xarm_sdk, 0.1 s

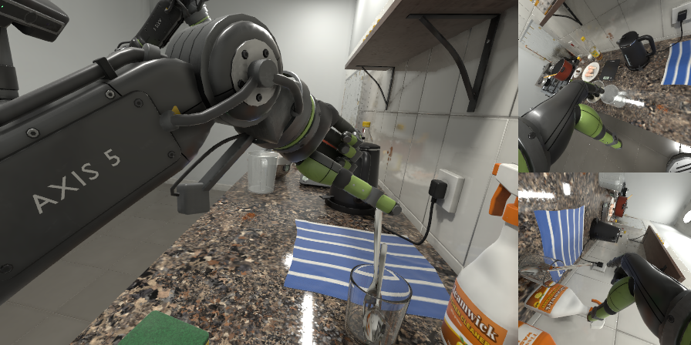R 432 -516 232, 74 -46 -49, 53 85 1, 72, tips 15 -12 123, 15 106 124, 7 44 74, -10 40 66, -22 39 60. L 491 19 388, 0 0 -100, -100 0 0, 96, tips 15 12 123, 21 -106 124, 4 -106 125, -13 -107 122, -28 -104 102. Camera 156 -690 321, 55 80 -26, 83 -55 6
right.set_servo_cartesian([431.7, -516.3, 231.9, 179.3, 60.7, 147.3])
right.set_gripper_position(639)
right.move_thumb(14.8, -12.3, 122.8)
right.move_index(15.4, 105.9, 123.6)
right.move_middle(6.7, 43.9, 73.6)
right.move_ring(-9.8, 40.1, 66.1)
right.move_little(-21.6, 39.1, 59.9)
left.set_servo_cartesian([491.5, 18.9, 388.1, 179.9, 0.1, -90.0])
left.set_gripper_position(850)
left.move_thumb(15.0, 12.0, 123.1)
left.move_index(21.1, -105.6, 124.2)
left.move_middle(3.9, -106.2, 125.3)
left.move_ring(-12.6, -106.9, 121.5)
left.move_little(-28.2, -104.4, 102.2)

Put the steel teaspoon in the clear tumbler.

right.set_servo_cartesian([424.7, -507.5, 245.0, 179.3, 58.6, 146.4])
right.move_thumb(14.9, -12.3, 122.7)
right.move_index(15.5, 105.8, 123.4)
right.move_middle(6.7, 43.4, 73.1)
right.move_ring(-9.8, 40.1, 65.9)
right.move_little(-21.4, 39.1, 59.9)
left.set_servo_cartesian([491.6, 18.7, 388.1, 180.0, 0.0, -90.0])
